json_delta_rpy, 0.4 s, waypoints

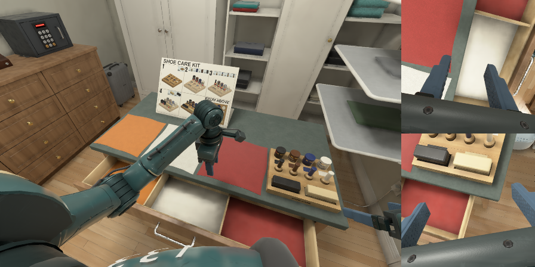R 422 -294 1014, 55 28 -79, 45 -89 0, 110. L 461 114 958, 1 -10 -99, -100 -1 -1, 46. Base. Head 20 42. Camera 108 28 1429, 70 25 -67, 34 -94 0

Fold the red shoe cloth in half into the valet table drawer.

{"right": {"position": {"x": -0.3, "y": 0.3, "z": 0.4}}, "left": {"position": {"x": -0.2, "y": 0.2, "z": 0.1}}, "base": {"forward": 13.7, "left": 41.7, "turn_left": 0.2}, "head": {"pan": -0.1, "tilt": 0.0}}
